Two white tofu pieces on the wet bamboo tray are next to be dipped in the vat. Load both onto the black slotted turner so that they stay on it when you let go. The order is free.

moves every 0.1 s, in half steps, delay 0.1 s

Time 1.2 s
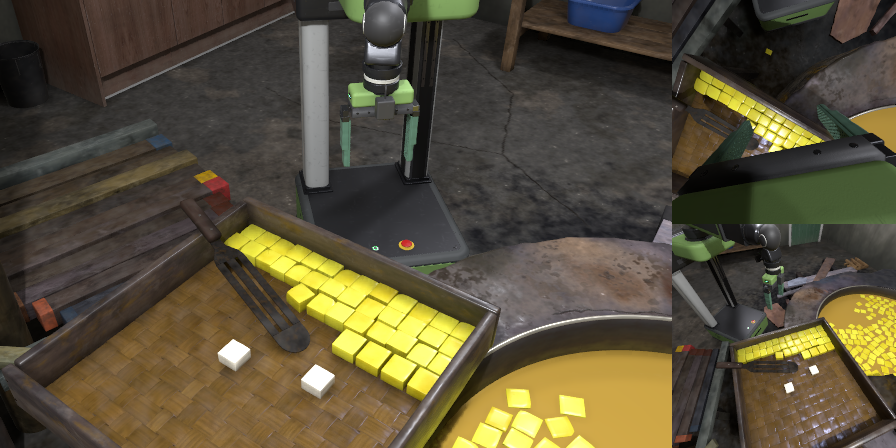C537 R520665517500600500599500517110e523598542

hold
R495500495498496501500
R485500484495488505500
R469498468489476510500
R451496449486462515500
R433494430480446522500
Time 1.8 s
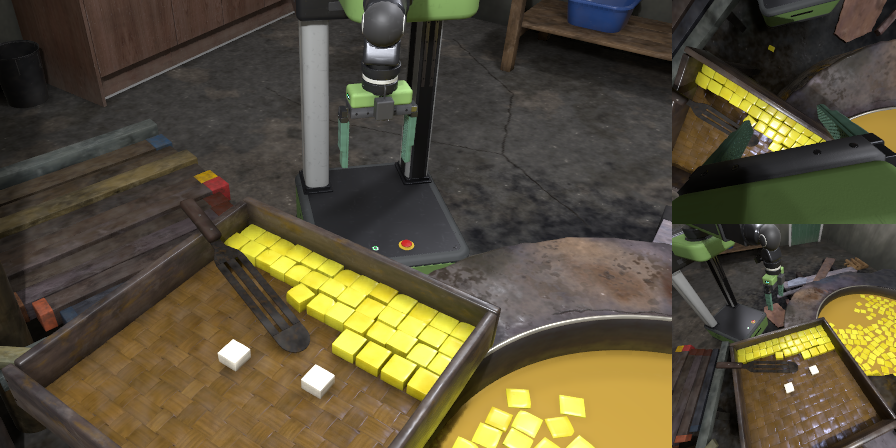C537 R518665514497600497597504524110e522598541

R416488415478432532500
R404480406476424539500
R399472401478418546500
R397466400481418551500
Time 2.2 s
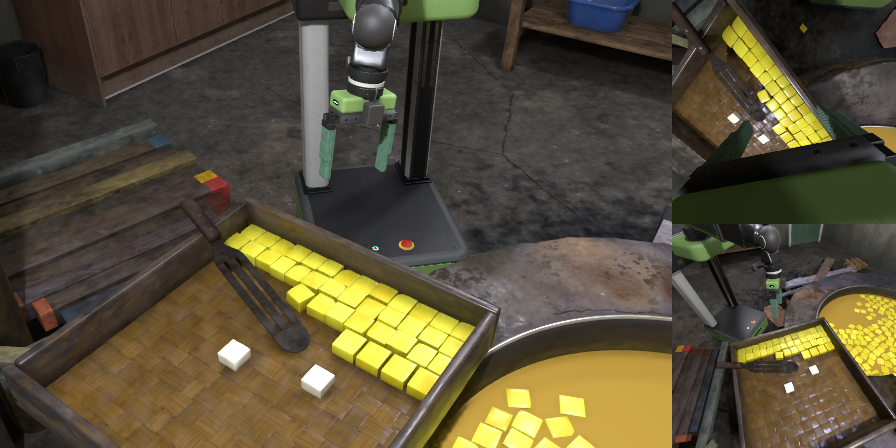C537 R507664503487598484583520552110e519598538

R398458403485418554500
R402452406488420559500
R403448410491420562500
R408444413494424566500
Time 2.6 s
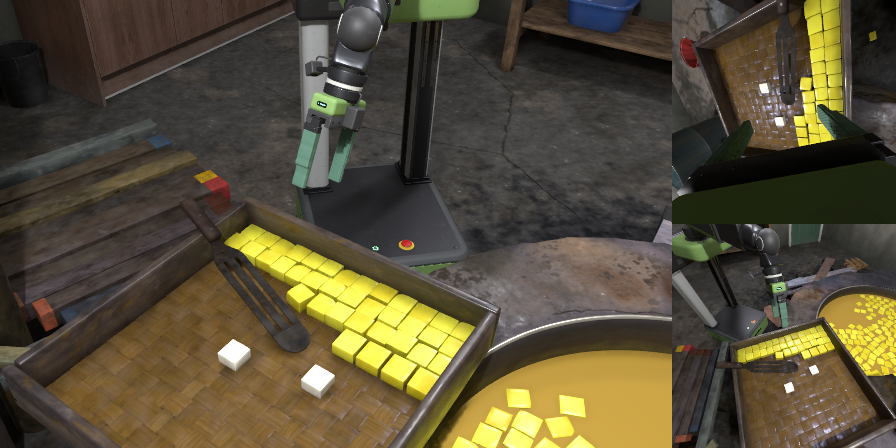C537 R490658487472590466544543579110e513598534

R412440416497426569500
R416436422501428572500
R422432425505430573460
R427428428506434574460
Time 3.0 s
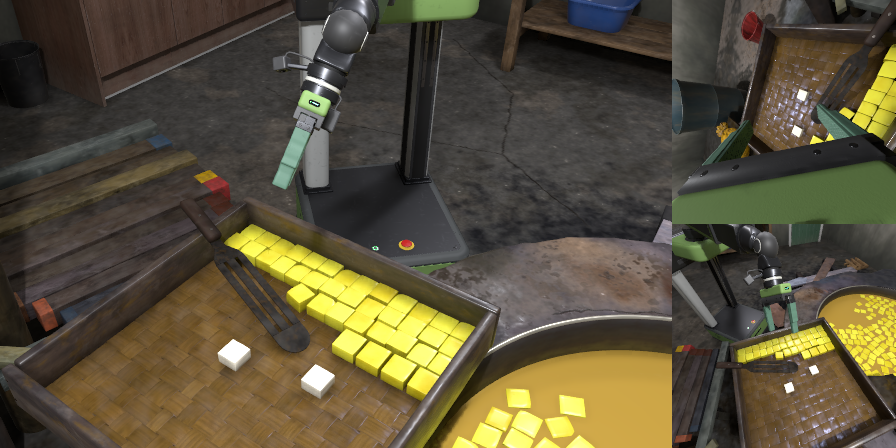C537 R476650473459576450491551586110e508599531

R433426430508438576460
R439428438508442574469
R446434443509448570500
R456442454509456562500
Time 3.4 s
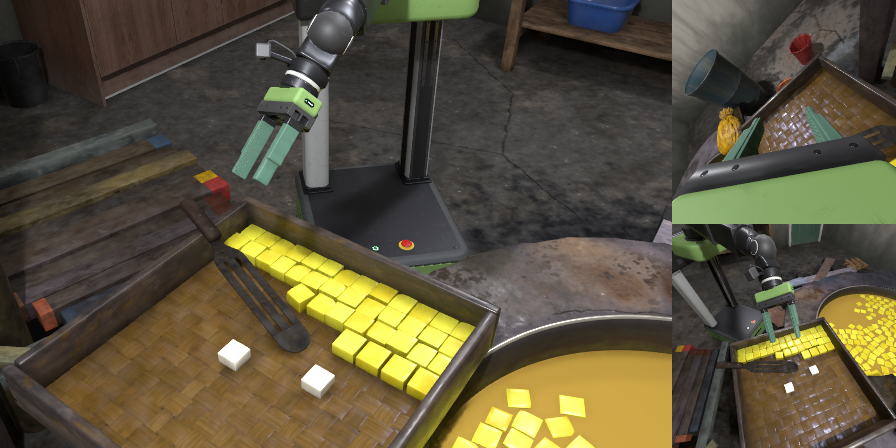C537 R465639462452561437444533576064e503598529

R466450461507466553500
R476460471506474543500
R482468479504482532500
R489478487503488521500
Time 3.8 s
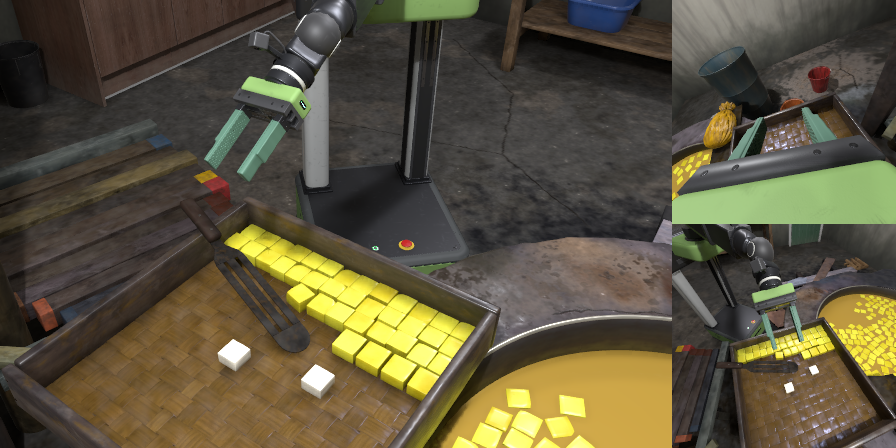C537 R459631456449549429422508562062e499598527

hold
hold
hold
hold
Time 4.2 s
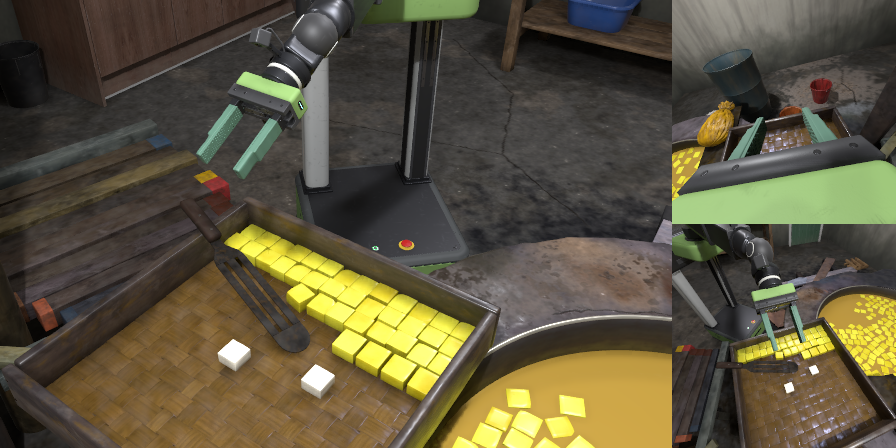C537 R457629454448545427418500558062e498598527

hold
R500502500
R500508500e500508500
R500516500e500516500
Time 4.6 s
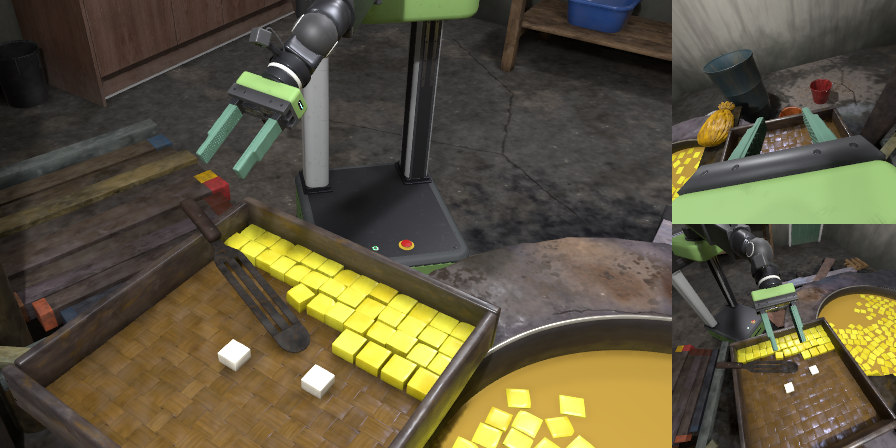C537 R457629454448545427418500558062e498598527

R500524500e500528502
R500534500e500536502
R500542500e500544500
R500552500e498550500
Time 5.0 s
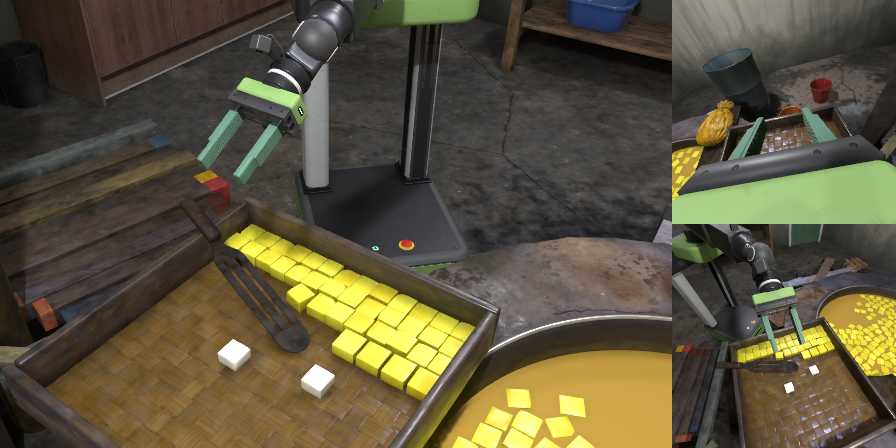C537 R457632454448545427418500558062e498601527

R500560500e499556498
R500570500e497558497
R500572500e497560497
R500570500e499560498
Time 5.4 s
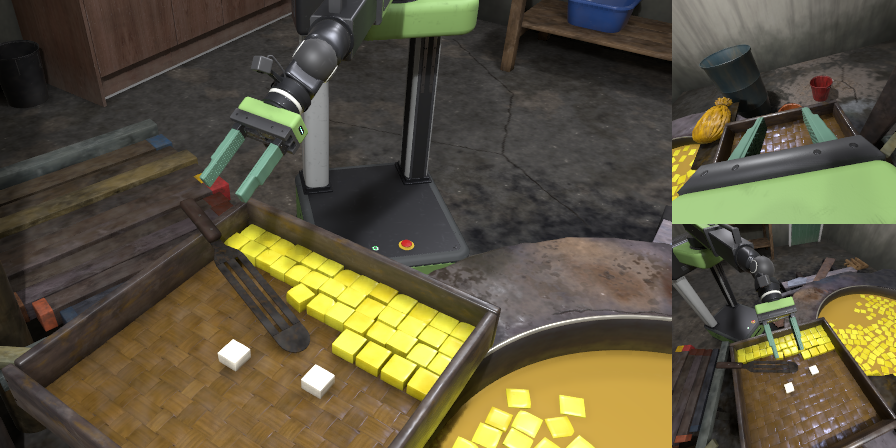C537 R457641454448546428418500558062e498610527

R500568500e499560498
R500564500e500560500
R500566498e498560500
R500564498e500560500
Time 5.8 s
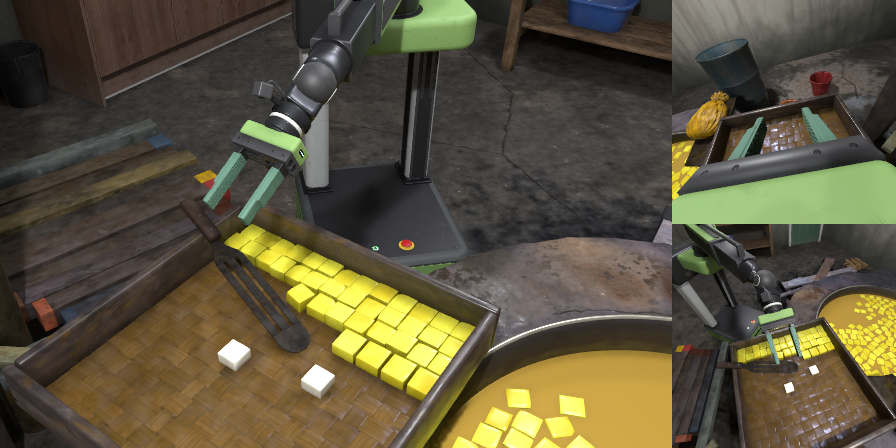C537 R457651454449547428418500558062e498620526

R500564500e500560500
R500564500e500560500
R500566500e500560500
R500566500e498560500
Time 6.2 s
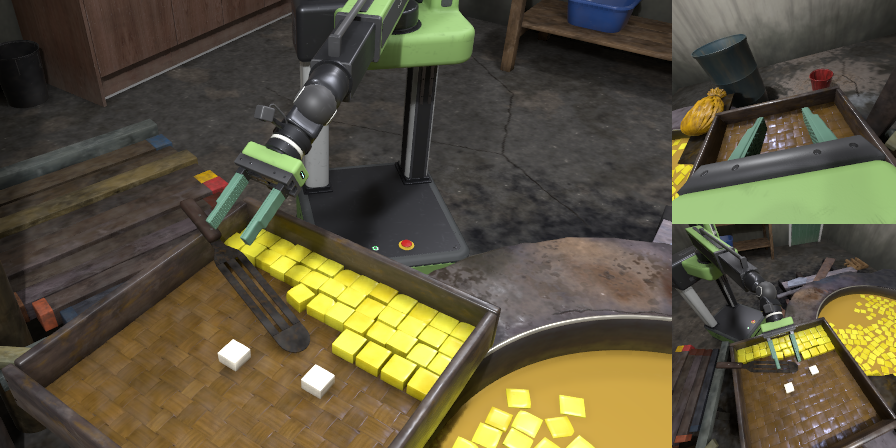C537 R457663454449547428418500558062e498633526

R500566500e498560500
R500566500e498560500
R500566500e498560500
R500564500e500560500
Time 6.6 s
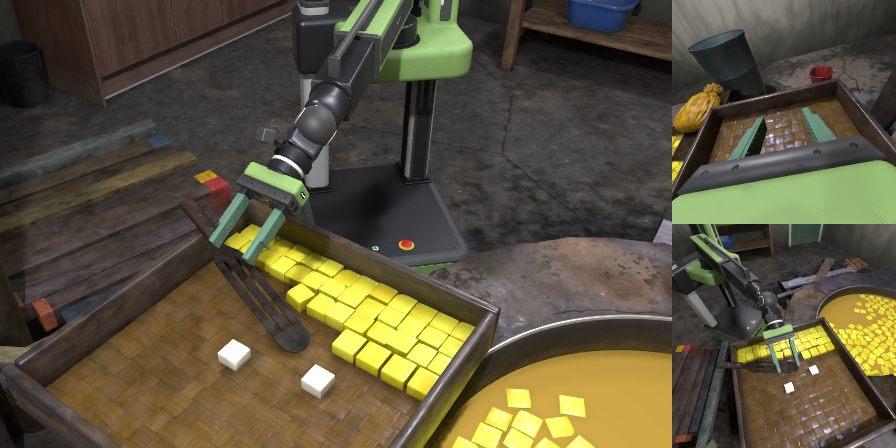C537 R457671454449547428418500558062e498640526

R500564500e500560500
R500564500e500560500
R500564500e500560500
R500564500e500560500
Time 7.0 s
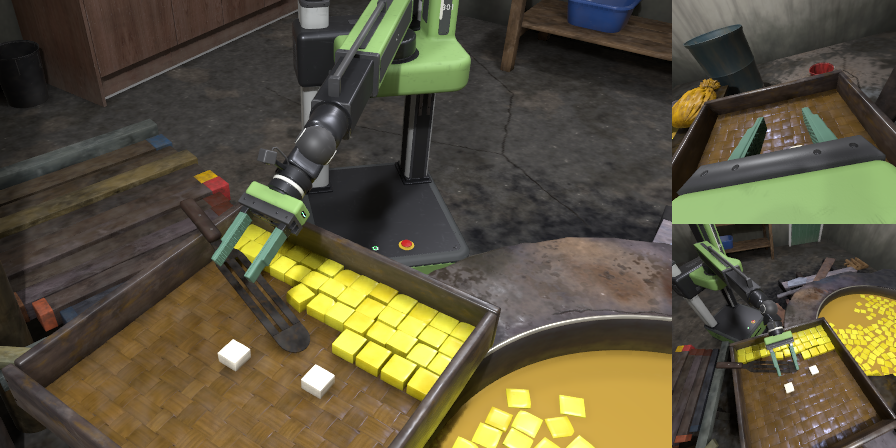C537 R457681454449547428418500558062e498650526

R500566500e498560500
R500566500e500560500
R500566500e498560500
R500566500e498560500
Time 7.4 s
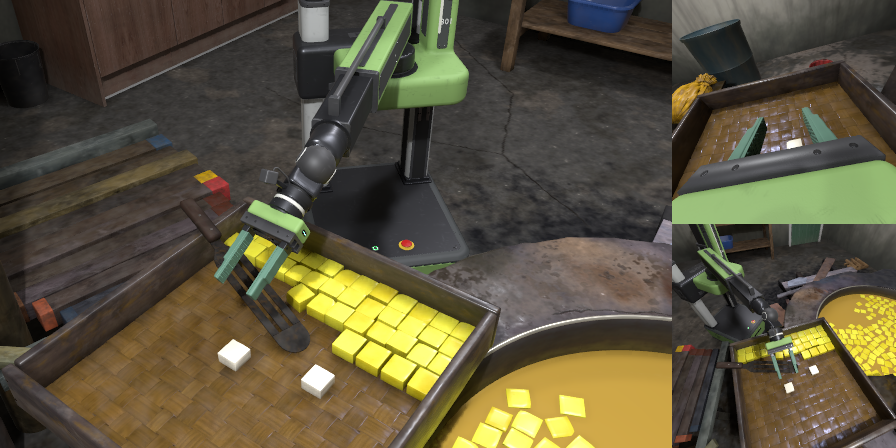C537 R457691454449547428418500558062e498660526

R500566500e500560500
R500564500e500560500
R500564500e500560500
R500564500e500560500
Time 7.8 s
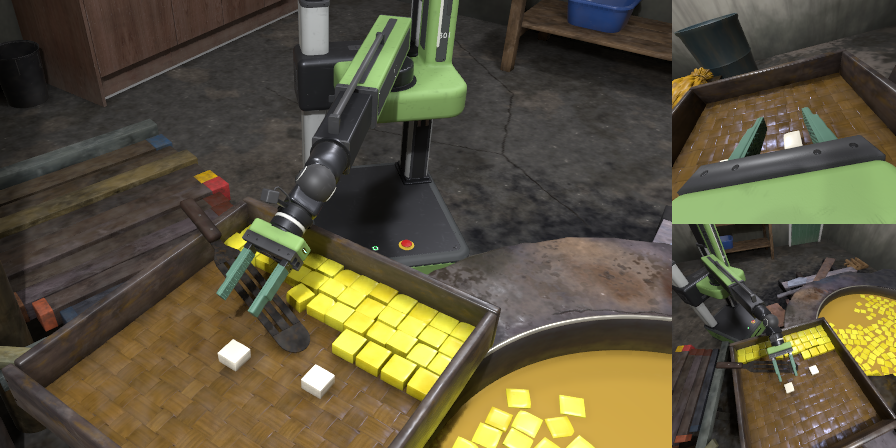C537 R457701454449547428418500558062e498670526

R500564500e500560500
R500562500e500560500
R500558500e501560502
R500550500e501556502
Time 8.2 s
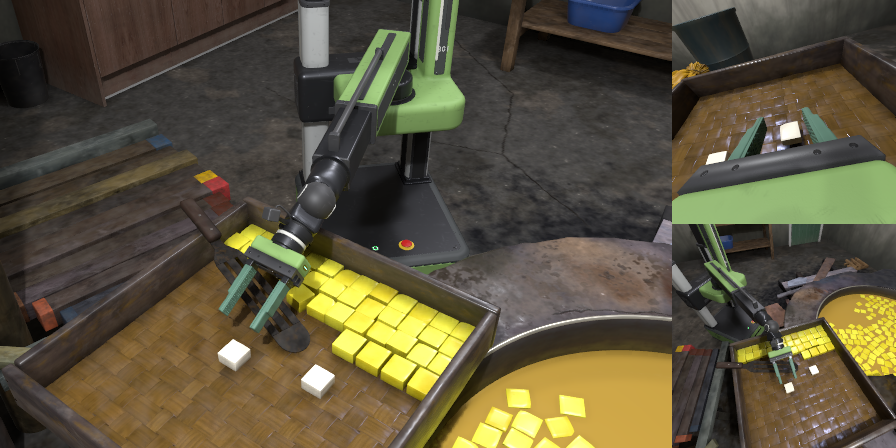C537 R457711454449546428418500558062e498680526

R500540500498500501500e501546502
R500528500e501532502
R500518500e500520500
hold
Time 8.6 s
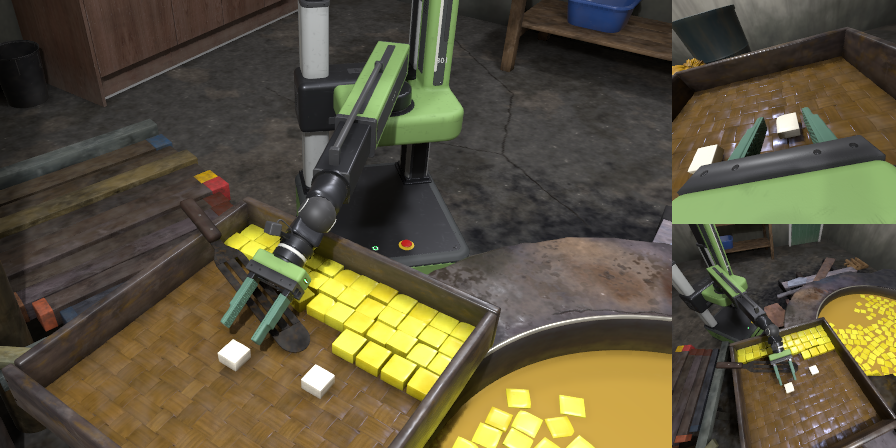C537 R457718454448545427418500558062e498688527

hold
hold
R492506490502500499500
R484514480505500497497
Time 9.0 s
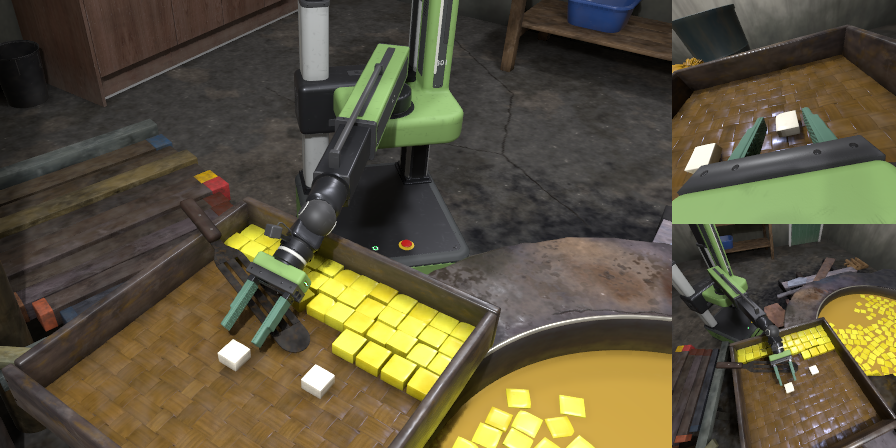C537 R457719454448545427418500558062e498689527

R476528471510500492509
R475540469515500489497
R482540475517500488500
R489536485515500489497
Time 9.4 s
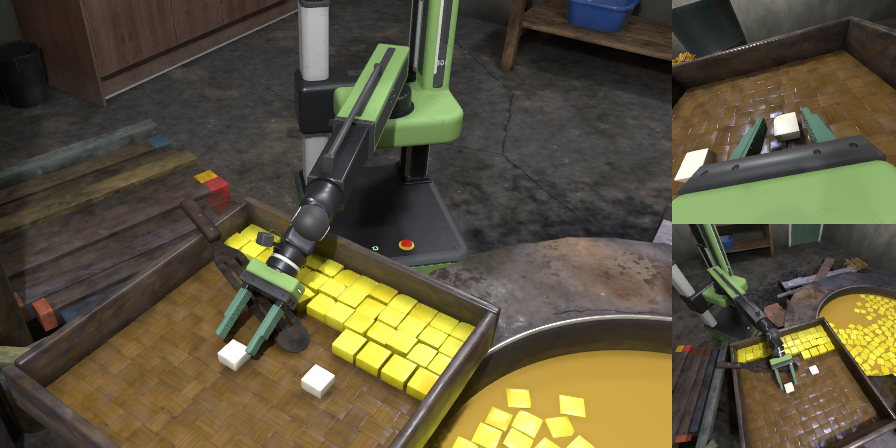C537 R453724450450551430419500558057e493689520

R496522493
R499512498505500495497
hold
R500502500500500500497
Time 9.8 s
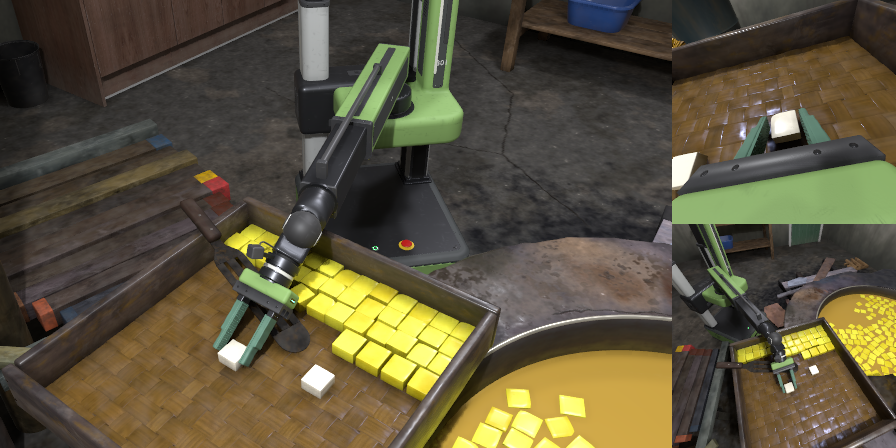C537 R453727448452557433419500558051e491689517

R500500500500500500500
R500500500500500500497
hold
R500500500500500500497
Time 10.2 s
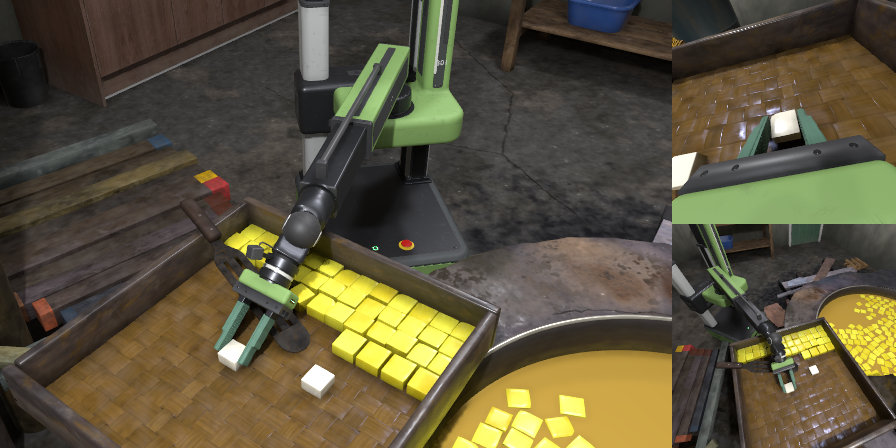C537 R453727448452557433419500558045e491689517

hold
R500500500500500500497
R500494500498500501500
R500482500492500506500
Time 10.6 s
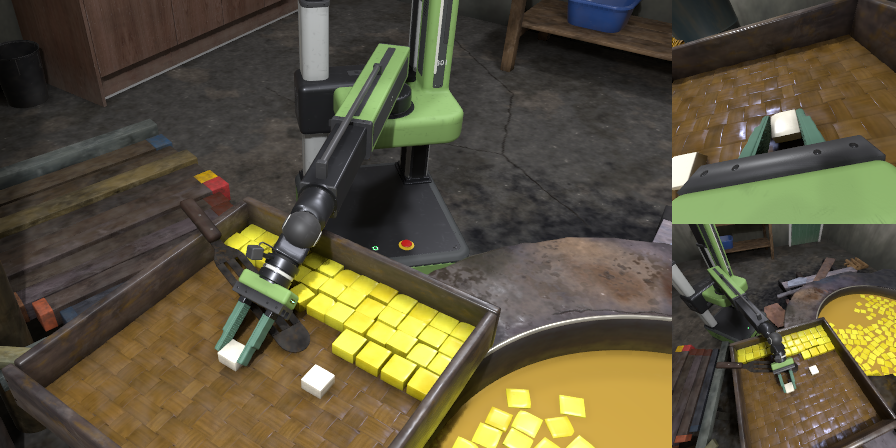C537 R453727448452557433419500558042e491689517

R504462507486502513496
R510442517480506522509
R525432539481512528500
R542434564487520534500
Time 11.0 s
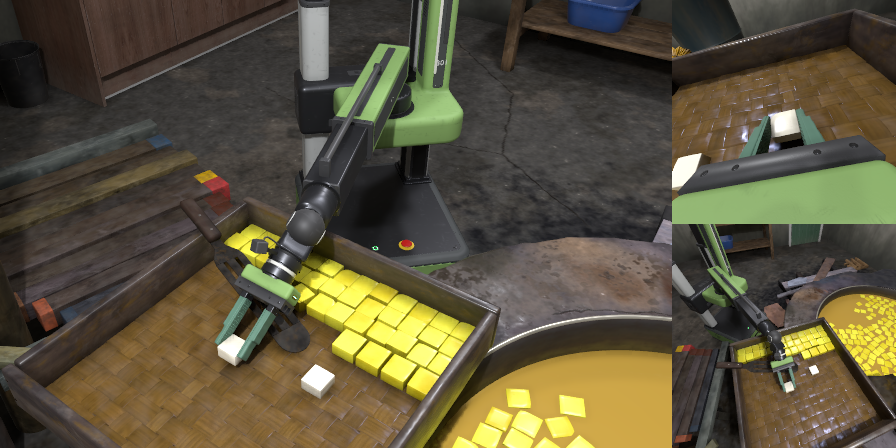C537 R453723449449550431419499559042e494689520

R555444586496528534500
R562458598504534532500
R561472595510534525500
R554486583514530520500
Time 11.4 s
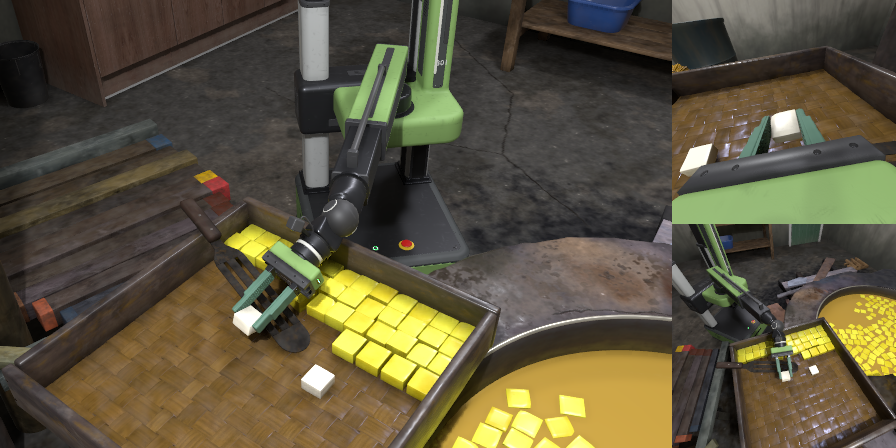C537 R461714461433537436428488568043e510689528

R539494565514524512500
R526500544511518507500
R516502527
R507502514504508501500
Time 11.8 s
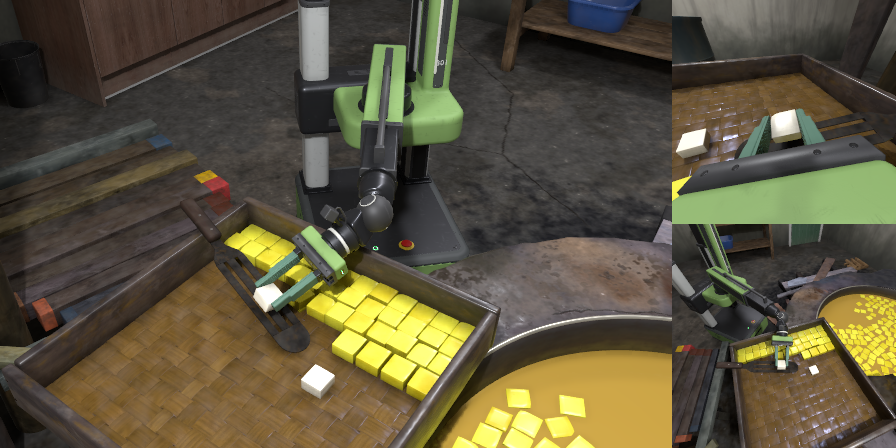C537 R468713473421535450441477577043e524689532

hold
hold
hold
hold
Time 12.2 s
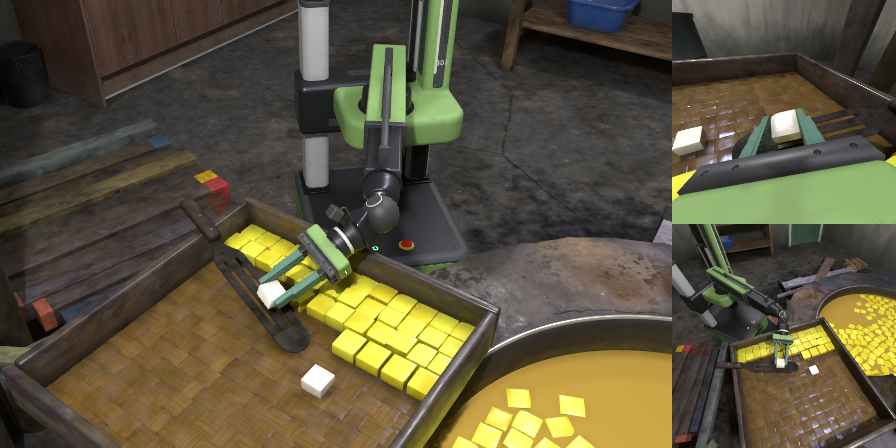C537 R469713474420535452443476578043e525689531

R496512499503502495500
R492522500506504491500
R487532501507506487500
R489534501509506488500
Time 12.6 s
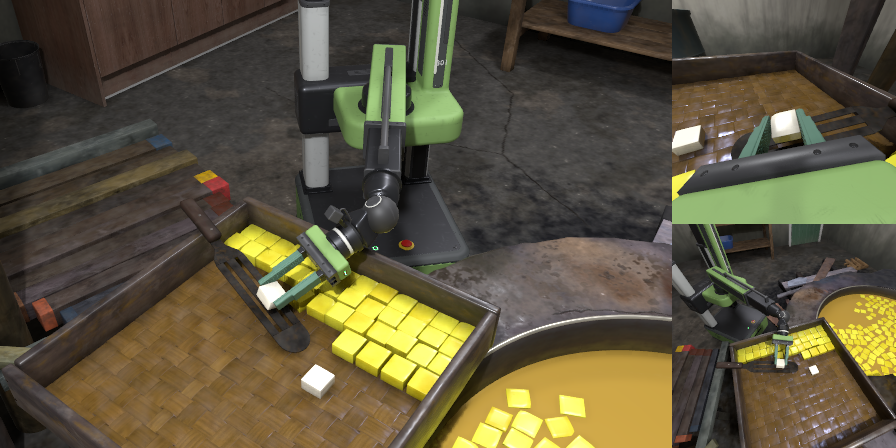C537 R468714474420537453443476578043e524689530

R491528502507504487500
R495522503506502491500
hold
hold
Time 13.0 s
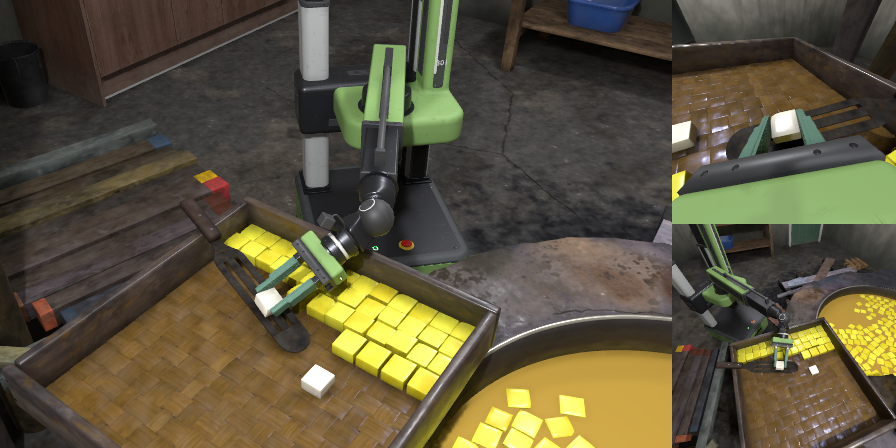C537 R467719474421544457443476579043e522689528

hold
R500502500500500500514
R498502500500500500509
hold
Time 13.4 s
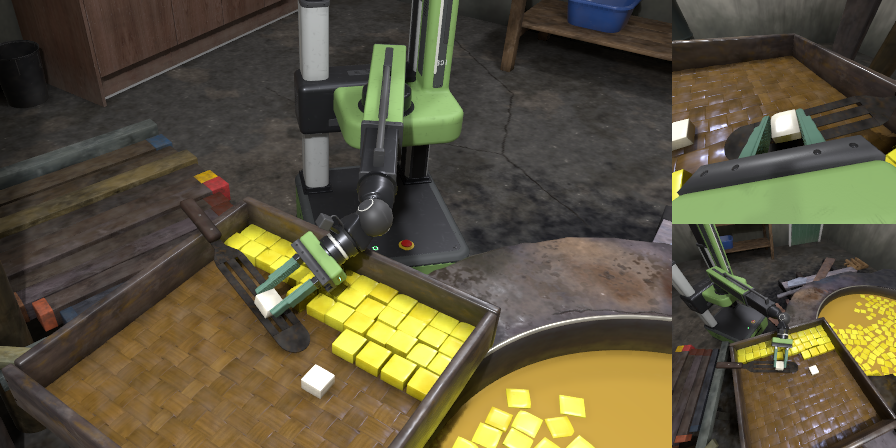C537 R467719475422545457443476579048e522689528

hold
hold
hold
R508488502497500505500
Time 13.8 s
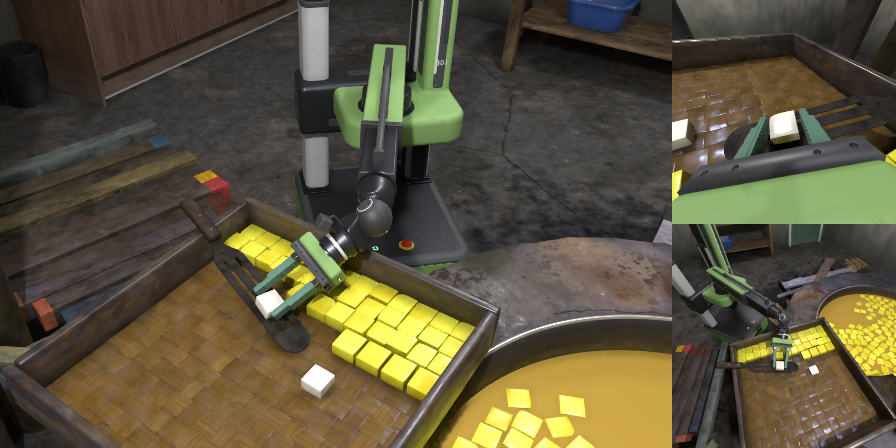C537 R467720474422545457443476579052e522689528

R519474505494498509500
R543458509488494516500
R566454506485492517500
R586472476486484507500
